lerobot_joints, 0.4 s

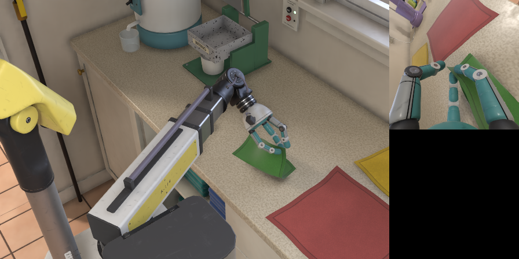R joints 65 58 58 -54 -104 -94, 86 -529 988, -82 -11 -57, 51 31 -80, 15, tips 0 -28 147, 8 4 146, -8 3 146. Torso joints 647. Camera -737 270 2114, 63 -39 -67, -57 -82 -6
{"j1.pos": 64.8, "j2.pos": 57.6, "j3.pos": 57.6, "j4.pos": -54.2, "j5.pos": -104.3, "j6.pos": -93.8, "grip.pos": 10, "thumb_x.pos": 0.0, "thumb_y.pos": -28.5, "thumb_z.pos": 146.8, "index_x.pos": 8.1, "index_y.pos": 3.8, "index_z.pos": 146.5, "middle_x.pos": -8.2, "middle_y.pos": 3.0, "middle_z.pos": 146.3, "t1.pos": 647.5}

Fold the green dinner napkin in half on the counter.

{"j1.pos": 68.2, "j2.pos": 69.6, "j3.pos": 69.6, "j4.pos": -48.3, "j5.pos": -103.4, "j6.pos": -100.5, "grip.pos": 8, "thumb_x.pos": 0.0, "thumb_y.pos": -28.7, "thumb_z.pos": 146.8, "index_x.pos": 5.6, "index_y.pos": 2.9, "index_z.pos": 144.9, "middle_x.pos": -5.2, "middle_y.pos": 3.2, "middle_z.pos": 145.1, "t1.pos": 647.5}
